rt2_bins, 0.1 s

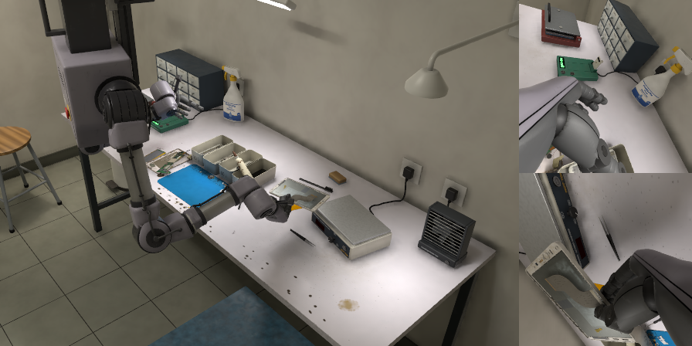R 525 -253 158, 72 70 0, 9 -10 -99, 0, tips 15 38 123, 21 53 126, 5 53 125, -11 50 121, -28 49 109. L 425 397 223, 83 -7 -55, 15 -93 34, 96, tips 15 12 123, 26 -105 124, 5 -106 125, -16 -106 122, -40 -102 103. Base. Camera -166 -1462 1156, 36 76 -54, 91 -42 2

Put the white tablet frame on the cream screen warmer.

0 131 125 127 128 128 124 255 128 128 128 128 128 128 128 128 128 128 128 128 128 128 128 128 128 128 128 128 128 0 128 128 128 128 128 128 128 128 128 128 128 128 128 128 128 128 128 128
